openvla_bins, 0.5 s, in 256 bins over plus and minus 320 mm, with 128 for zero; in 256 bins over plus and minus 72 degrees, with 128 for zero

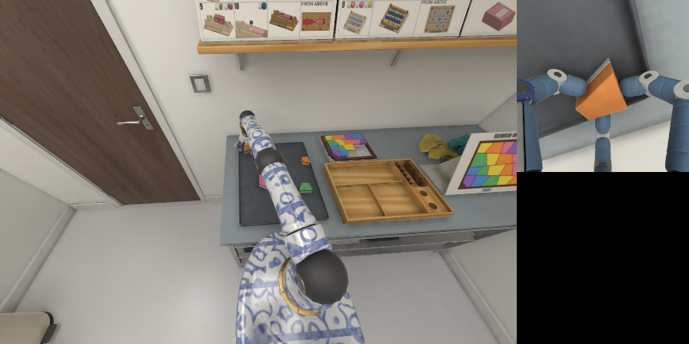R -65 -137 1026, -5 45 89, -62 -72 32, 39, tips 0 -28 133, 24 14 133, -24 14 133. Base. Camera 745, 0 -61 -79

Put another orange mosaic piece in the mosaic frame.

134 143 116 128 128 128 64 128 128 128 128 128 128 128 128 128 128 128 128
